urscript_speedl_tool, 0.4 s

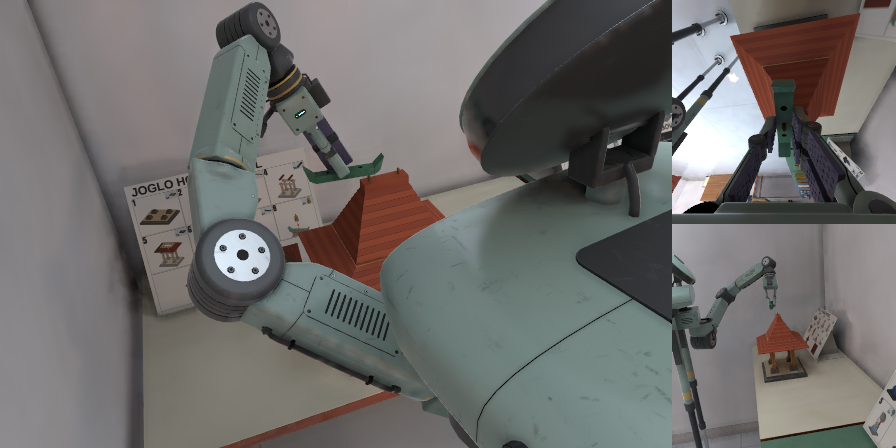R -35 374 785, 43 90 7, -16 0 99, 19. Base. Camera 768, -5 53 85, 99 10 0

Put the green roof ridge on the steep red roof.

speedl(in_tool([-0.141, 0.067, 0.083, -0.10, 0.00, -0.23]), a=5)
rq_move(253)
set_base([0.000, 0.000, 0.000])
